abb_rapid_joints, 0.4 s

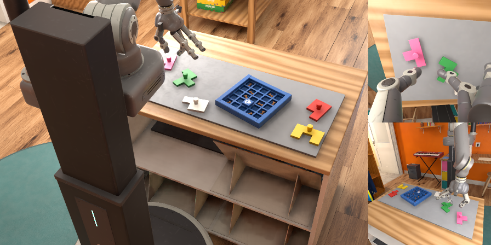R joints -14 68 6 80 -29 41 114, 638 146 109, -1 -7 -100, -5 -100 7, 38, tips 0 -32 176, 30 124 157, 0 29 178, -30 124 157. Torso joints 919. Camera -698 -673 1170, 63 37 -69, 46 -89 -6
MoveAbsJ [-14.2,68.4,6.0,80.4,-28.9,40.7,114.4], vmax, fine, tool0;
g_MoveTo 37.9;
Set_thumb [0.0,-31.9,176.2];
Set_index [30.3,124.5,156.9];
Set_middle [0.0,29.2,178.0];
Set_ring [-30.3,124.5,156.8];
Set_torso [919.1];

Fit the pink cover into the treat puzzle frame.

MoveAbsJ [-15.9,75.3,7.8,68.7,-32.0,45.3,105.1], vmax, fine, tool0;
g_MoveTo 38.5;
Set_thumb [0.0,-32.3,176.3];
Set_index [30.3,124.6,156.7];
Set_middle [0.0,29.6,178.1];
Set_ring [-30.3,124.6,156.7];
